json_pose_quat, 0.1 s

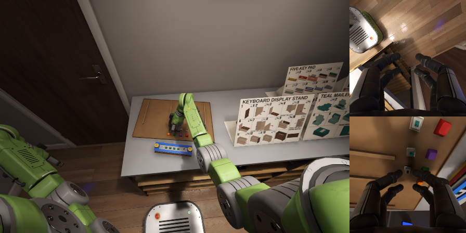R 584 -39 33, 0 30 -96, -100 0 0, 20, tips 18 -18 147, 18 18 146, -18 19 147, -18 -18 146. L 363 535 139, 0 0 -100, 54 84 0, 31, tips 18 23 147, 18 -23 147, -18 -24 146, -18 23 146. Base. Head -6 52. Camera 108 -5 767, 61 -6 -79, -10 -100 0
{"right": {"position": [0.584, -0.039, 0.033], "rotation": [0.106, -0.698, 0.700, 0.105], "gripper": 0.020, "thumb": [0.018, -0.018, 0.147], "index": [0.018, 0.018, 0.146], "middle": [-0.018, 0.019, 0.147], "ring": [-0.018, -0.018, 0.146]}, "left": {"position": [0.363, 0.535, 0.139], "rotation": [0.000, 0.279, 0.960, 0.001], "gripper": 0.031, "thumb": [0.018, 0.023, 0.147], "index": [0.018, -0.023, 0.147], "middle": [-0.018, -0.024, 0.146], "ring": [-0.018, 0.023, 0.146]}, "base": [0.000, 0.000, 0.000], "head": [-0.096, 0.909]}

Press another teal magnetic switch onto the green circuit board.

{"right": {"position": [0.584, -0.039, 0.024], "rotation": [0.105, -0.700, 0.699, 0.105], "middle": [-0.018, 0.018, 0.147], "ring": [-0.018, -0.019, 0.146]}, "left": {"thumb": [0.019, 0.023, 0.147]}, "head": [-0.097, 0.908]}
